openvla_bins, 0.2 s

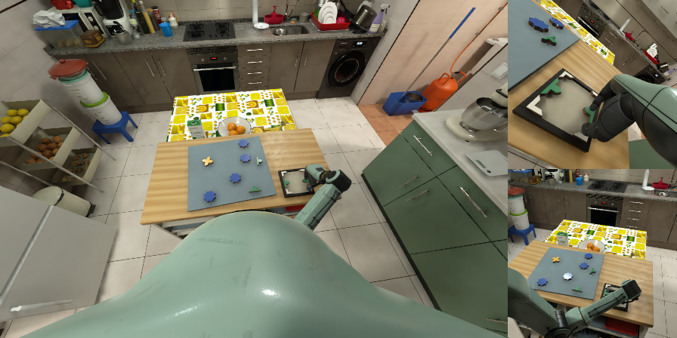R 288 68 904, 0 53 85, -12 -84 53, 19, tips 19 30 149, 20 82 150, 8 52 89, -13 48 79. Camera 847, 0 -54 -84

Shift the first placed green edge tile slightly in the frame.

126 121 133 129 127 127 42 128 128 128 128 128 128 128 128 128 128 128 128
